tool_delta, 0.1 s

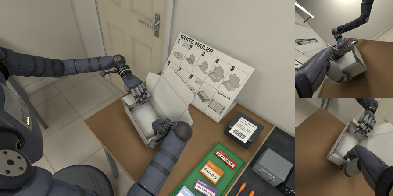R 55 728 418, 0 100 3, -49 -3 87, 0, tips 16 36 122, 17 53 120, 6 45 60, -10 43 56, -22 41 51. L -51 681 589, 29 84 -46, -45 54 71, 59, tips 15 -5 124, 21 -81 125, 4 -78 125, -12 -82 122, -27 -84 109. Base. Camera 1569, 1 75 67, 100 -1 0

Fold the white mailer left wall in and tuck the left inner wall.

R502499522501503500500t504529486i504479489m500500503r500500500l500500500 L497502511501501500474t503457491i499515498m500509498r500505499l500504501 B500500501
